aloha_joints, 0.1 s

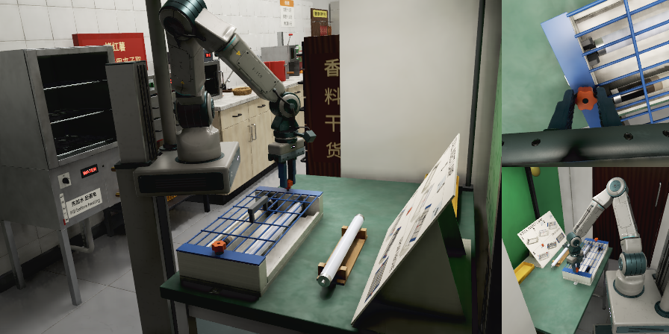R joints 85 41 63 136 -63 43 -117, 351 -186 92, -1 -1 -100, -61 -80 1, 28. Torso joints 571. Base. Camera 360 -1363 485, -9 96 -28, 99 8 -7
[1.490, 0.721, 1.107, 2.369, -1.092, 0.743, -2.038, 0.26, 0.571, 0.000, 0.000, 0.000]

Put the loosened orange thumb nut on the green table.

[1.502, 0.712, 1.122, 2.369, -1.074, 0.750, -2.050, 0.17, 0.571, 0.000, 0.000, 0.000]
